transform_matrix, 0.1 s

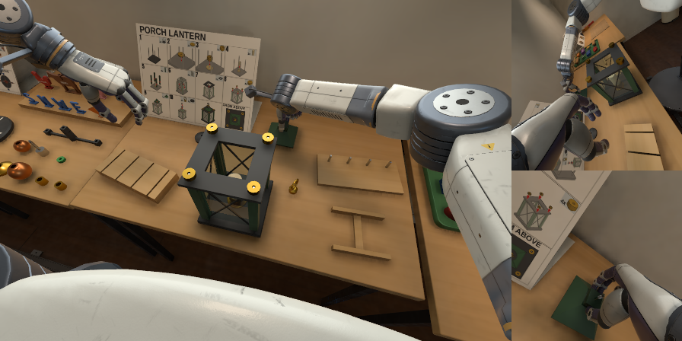R 686 60 820, 1 0 -100, 100 -5 1, 28, tips 15 23 124, 24 66 125, 6 67 125, -10 40 65, -21 39 59. L 425 394 1003, 0 0 -100, -25 97 0, 44, tips 15 -17 124, 24 -77 125, 6 -76 125, -10 -40 66, -21 -39 59. Base. Head 14 55. Camera 120 17 1347, 56 14 -82, 24 -97 0
right matrix: 0.047 0.999 0.005 0.686 0.999 -0.047 0.001 0.060 0.002 0.005 -1.000 0.820; gripper: 0.028; thumb: 0.015 0.023 0.124; index: 0.024 0.066 0.125; middle: 0.006 0.067 0.125; ring: -0.010 0.040 0.065; little: -0.021 0.039 0.059
left matrix: -0.969 -0.248 -0.001 0.425 -0.248 0.969 0.001 0.394 0.000 0.001 -1.000 1.003; gripper: 0.044; thumb: 0.015 -0.017 0.124; index: 0.024 -0.077 0.125; middle: 0.006 -0.076 0.125; ring: -0.010 -0.040 0.066; little: -0.021 -0.039 0.059
base: 0.000 0.000 0.000
head: 0.240 0.961

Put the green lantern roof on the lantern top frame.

right matrix: 0.047 0.999 0.005 0.686 0.999 -0.047 0.002 0.060 0.002 0.005 -1.000 0.825; gripper: 0.012; thumb: 0.017 0.049 0.116; index: 0.022 0.053 0.121; middle: 0.006 0.056 0.120; ring: -0.010 0.040 0.062; little: -0.020 0.039 0.056
left matrix: -0.969 -0.248 -0.001 0.425 -0.248 0.969 0.001 0.394 0.000 0.002 -1.000 1.003; ring: -0.010 -0.040 0.065; little: -0.021 -0.040 0.059
